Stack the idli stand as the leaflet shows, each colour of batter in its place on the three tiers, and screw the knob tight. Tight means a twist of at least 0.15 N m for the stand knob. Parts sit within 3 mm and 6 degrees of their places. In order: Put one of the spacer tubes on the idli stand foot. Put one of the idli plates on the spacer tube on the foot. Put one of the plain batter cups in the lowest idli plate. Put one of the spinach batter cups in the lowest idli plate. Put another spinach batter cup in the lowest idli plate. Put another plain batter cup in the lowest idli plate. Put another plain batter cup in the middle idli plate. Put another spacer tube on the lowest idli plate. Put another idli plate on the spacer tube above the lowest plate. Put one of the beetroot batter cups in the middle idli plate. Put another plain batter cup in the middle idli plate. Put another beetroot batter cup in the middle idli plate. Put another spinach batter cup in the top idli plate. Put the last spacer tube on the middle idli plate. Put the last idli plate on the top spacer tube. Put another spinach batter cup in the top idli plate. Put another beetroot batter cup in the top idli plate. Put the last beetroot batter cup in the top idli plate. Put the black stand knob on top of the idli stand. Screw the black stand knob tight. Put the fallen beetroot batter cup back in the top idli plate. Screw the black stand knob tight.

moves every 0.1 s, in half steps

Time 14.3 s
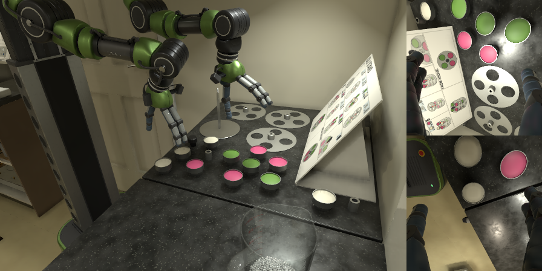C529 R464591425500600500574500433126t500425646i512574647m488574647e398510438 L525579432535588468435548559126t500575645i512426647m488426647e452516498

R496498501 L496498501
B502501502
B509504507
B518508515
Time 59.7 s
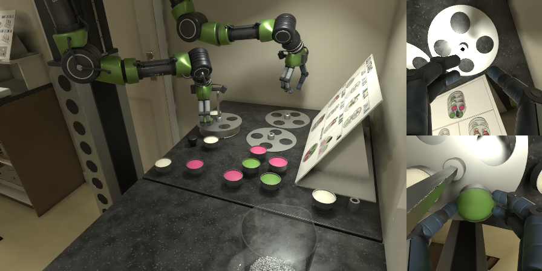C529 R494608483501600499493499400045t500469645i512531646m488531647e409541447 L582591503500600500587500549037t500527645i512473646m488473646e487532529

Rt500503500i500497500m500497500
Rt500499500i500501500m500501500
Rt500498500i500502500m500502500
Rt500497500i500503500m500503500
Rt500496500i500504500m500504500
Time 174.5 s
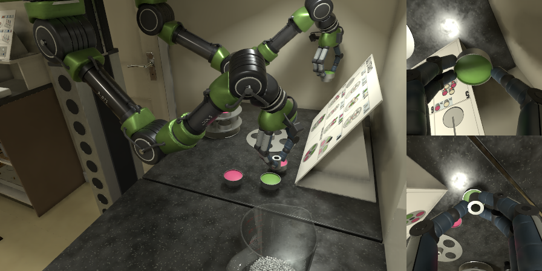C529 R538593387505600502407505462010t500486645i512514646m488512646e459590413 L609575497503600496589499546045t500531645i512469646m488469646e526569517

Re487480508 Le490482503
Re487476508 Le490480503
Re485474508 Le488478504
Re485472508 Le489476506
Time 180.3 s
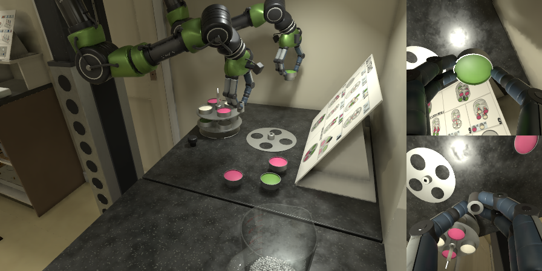C529 R521574437504600503427504432010t500485645i512514646m488511646e424540441 L577575511504600494591499542045t500531645i512469646m488469646e480537535

R460468604500480502500 L425496528
R464476604500480502500 L423496529498504500500
R468480601502480500500 L423498529
R469484597502480500500 L423500529498504500500
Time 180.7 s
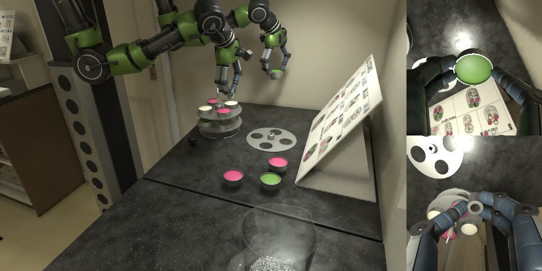C529 R515570454503600503435504424010t500485645i512514646m488511646e420541444 L565575516504600493592499540045t500531645i512469646m488469646e468540539

R468488593502482500500 L427500528
R470494591502482502500 L427500528500504500500
R472498589500482500500 L427498528
R474500586500482500500 L433498527498502500500
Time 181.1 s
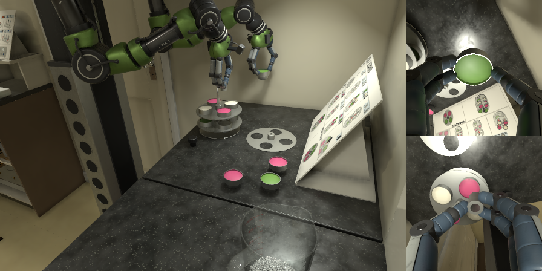C529 R511569470502600503443504418010t500485645i512514646m488511646e418541447 L553575520504600492593499538045t500531645i512469646m488469646e456542543

R475500584500482500500 L441498526498502500500
R475500580502484500500 L449498523
R476500574502486500500 L454498520500504500500
R480504559502488500500 L462498515
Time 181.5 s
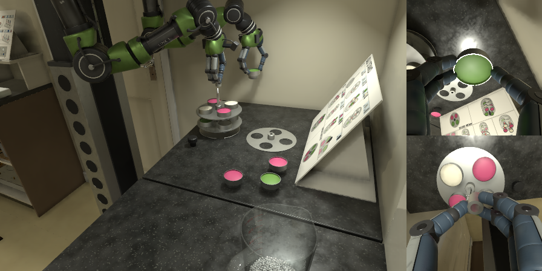C529 R507570483502600503451504413010t500485645i512514646m488511646e417541449 L545575524504600492593499536045t500531645i512469646m488469646e447542546

R486508542 L469500512
R491508523
hold
L496498501
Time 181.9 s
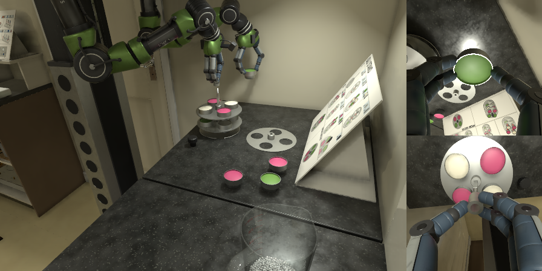C529 R506571487502600504453504412010t500485645i512514646m488511646e416541449 L542576525504600492593499536045t500531645i512469646m488469646e443542547

hold
hold
Ri500490496m500493498
R498500500500498500500
R502504498500498502500
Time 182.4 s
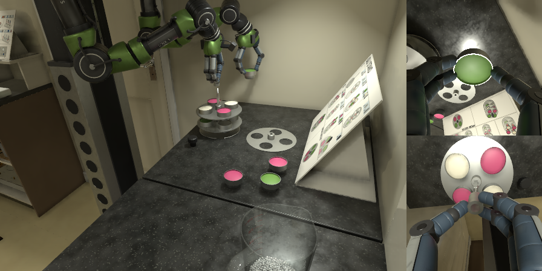C529 R506571487502600504453504412010t500485645i512514646m488511647e416541449 L542576525504600492593499536045t500531645i512469646m488469646e443542548

R504508497
R504510499500500502500
R500512500
R498512500
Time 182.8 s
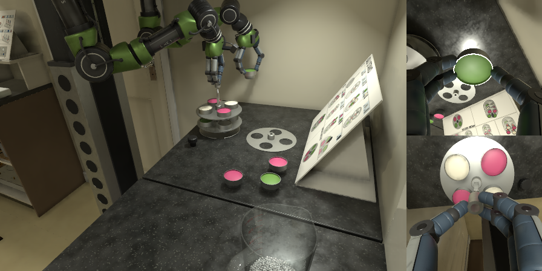C529 R507573487501600504454504412010t500485645i512514646m488511647e417541450 L542576525504600492593499536045t500531645i512469646m488469646e443542548

R496512499
R496514499
R498514498
R498510500
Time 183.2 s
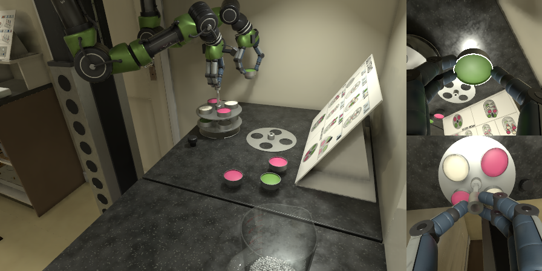C529 R507575487501600504454504412010t500485645i512514646m488511647e417541449 L542576525504600492593499536045t500531645i512469646m488469646e443542548

hold
hold
hold
R498502498500500502500
R498506498
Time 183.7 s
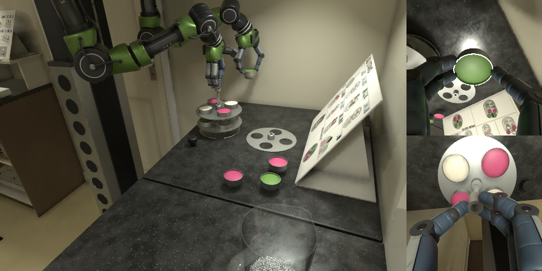C529 R507576487500600504454504412010t500485645i512514646m488511647e417541449 L542576525504600492593499536045t500531645i512469646m488469646e443542548

R498508498
R498510500498500502500
R498510500
R498510500
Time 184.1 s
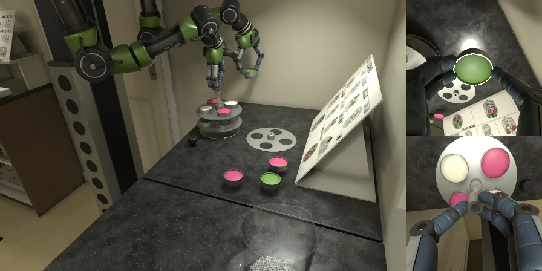C529 R507578487499600503454502412010t500485645i512514646m488511647e417541450 L542576525504600492593499536045t500531645i512469646m488469646e443542548

R498510498
R498510498
R496510499
R496510501
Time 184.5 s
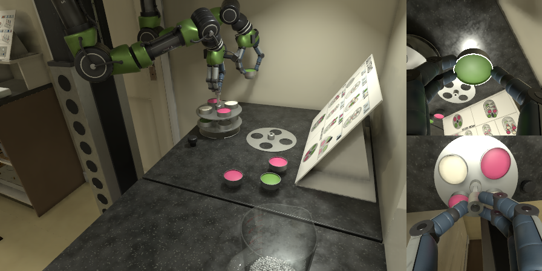C529 R507580487499600503453502412010t500485645i512514646m488511647e417541449 L542576525504600492593499536045t500531645i512469646m488469646e443542548

R496508501
hold
hold
hold
hold
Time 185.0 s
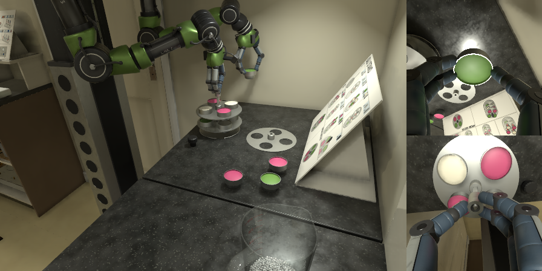C529 R507581487499600503454502411010t500485645i512514646m488511647e416541449 L542576525504600492593499536045t500531645i512469646m488469646e443542548

hold
R498500498
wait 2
R498508498
R498518498
R498524498
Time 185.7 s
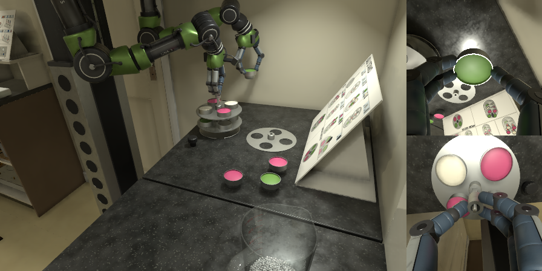C529 R507583486499600503454502411010t500485645i512514646m488511647e416541449 L542576525504600492593499536045t500531645i512469646m488469646e443542548

R498526498
R498528500
R500528500
R498526500 Lt500490499i500510498m500511498
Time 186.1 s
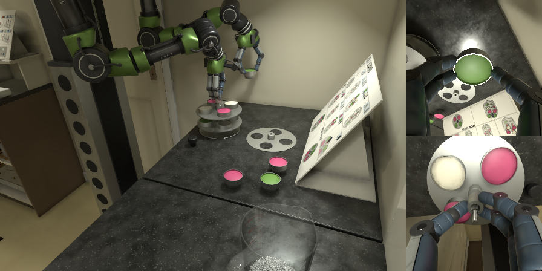C529 R507587486499600503454502411010t500485645i512514646m488511647e416541449 L542576525504600492593499536045t500531645i512469646m488469646e443542548

R498522500t500507498i500492497m500494498
Rt500502499i500497499m500498499
R498506500t500499500i500501500m500501500
Rt500498500i500502500m500502500
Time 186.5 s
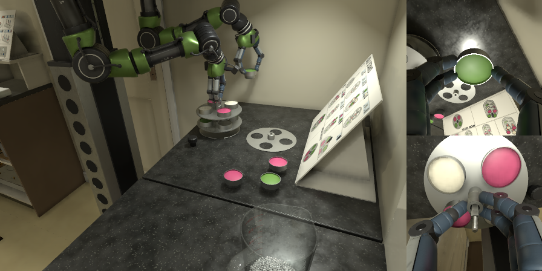C529 R507590487499600503453502411013t500484645i512515646m488512647e416541449 L542576525504600492593499536045t500532646i512470646m488470646e443542548

Rt500497500i500504500m500504500
Rt500496500i500504500m500505500
Rt500488500i500513500m500517500
Rm500515500
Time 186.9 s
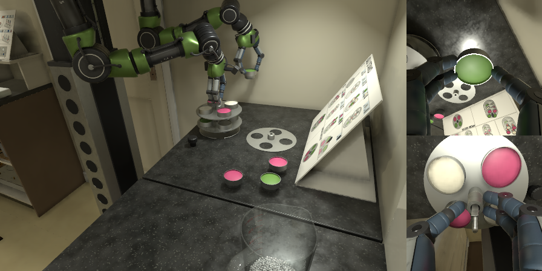C529 R507590487499600503454502411029t500476645i512523646m488522647e416541449 L542576525504600492593499536045t500532646i512470646m488470646e443542548

Rm500511499
Rt500496500
Rm500501500
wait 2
R507496493500502498500
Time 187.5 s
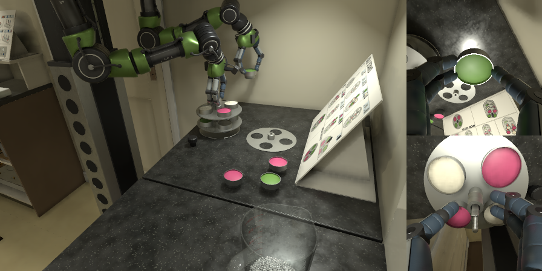C529 R507590487499600503454502411042t500470645i512529646m488529647e416541449 L542576525504600492593499536045t500532646i512470646m488470646e443542548

R520492487
R539488476498504498500
R554486468496508499500
R567486460494514499500
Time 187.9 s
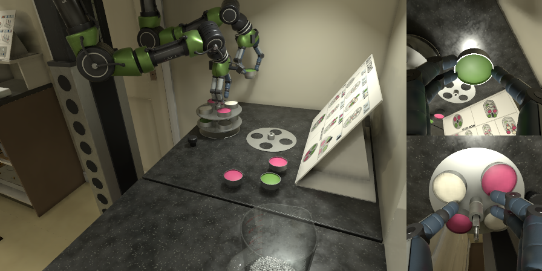C529 R513589483500600502452502413042t500470645i512529646m488529647e420541450 L542576525504600492593499536045t500532646i512470646m488470646e443542548

R575490455496522499500
R580496453498530498500
R580504451498536500500
R578510449498540500500
